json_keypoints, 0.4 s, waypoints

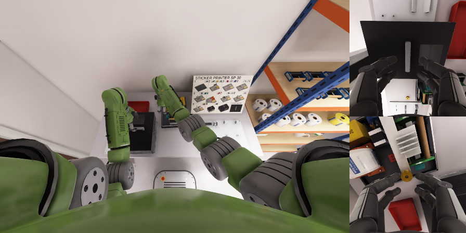R 573 80 114, 0 0 -100, -97 24 0, 33, tips 18 -24 147, 18 24 147, -18 23 146, -18 -24 146. L 413 255 188, 0 0 -100, 100 0 0, 46, tips 18 31 147, 18 -31 146, -18 -31 147, -18 31 146. Base. Head 0 60. Camera 100 2 827, 50 0 -87, 0 -100 0
{"right": {"points": [572.9, 80.2, 233.9, 598.3, 73.6, 113.8, 547.3, 86.1, 113.9], "thumb": [18.4, -24.1, 146.7], "index": [18.4, 24.4, 146.9], "middle": [-18.4, 23.4, 146.2], "ring": [-18.4, -24.1, 146.3]}, "left": {"points": [413.3, 255.2, 307.8, 446.0, 255.1, 187.8, 380.3, 254.9, 187.8], "thumb": [18.5, 30.7, 146.6], "index": [18.4, -31.0, 146.3], "middle": [-18.4, -31.0, 146.8], "ring": [-18.4, 30.9, 146.4]}, "base": [0.0, 0.0, 0.000], "head": [0.002, 1.048]}

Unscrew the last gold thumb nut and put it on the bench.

{"right": {"points": [581.3, 76.9, 234.8, 600.8, 59.6, 114.8, 560.9, 93.3, 114.8], "thumb": [18.4, -24.0, 146.7], "index": [18.4, 24.7, 147.4], "middle": [-18.4, 23.6, 146.1], "ring": [-18.4, -24.2, 146.2]}, "left": {"points": [413.1, 254.8, 307.9, 446.3, 254.9, 187.9, 379.7, 254.7, 187.9], "thumb": [18.5, 30.9, 146.6], "index": [18.4, -31.9, 146.0], "middle": [-18.4, -31.7, 146.5], "ring": [-18.4, 31.2, 146.1]}, "base": [-0.1, 0.1, 0.000]}
